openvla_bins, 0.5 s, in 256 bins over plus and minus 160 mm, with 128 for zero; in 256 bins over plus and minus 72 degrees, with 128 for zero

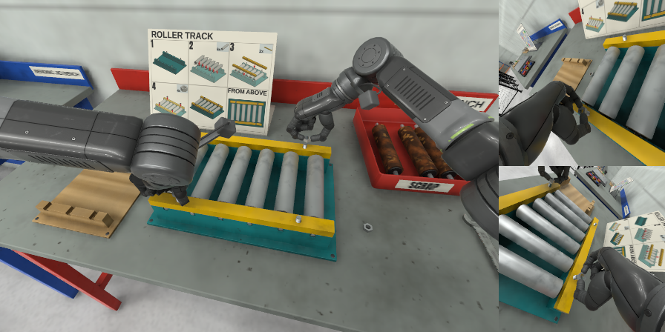R 145 -64 588, 3 71 71, -97 -15 19, 5, tips 17 32 106, 19 60 107, 6 45 63, -10 43 56, -22 42 51. L -151 62 478, 3 71 70, 69 49 -53, 5, tips 18 -32 106, 18 -60 108, 6 -45 63, -10 -43 56, -22 -41 51. Base. Camera 462, -3 -71 -71

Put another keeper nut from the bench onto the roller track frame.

126 132 132 128 128 128 0 128 128 128 128 128 128 128 128 128 128 128 128 128 128 128 127 131 131 128 128 128 0 128 128 128 128 128 128 128 128 128 128 128 128 128 128 128 128 128 128
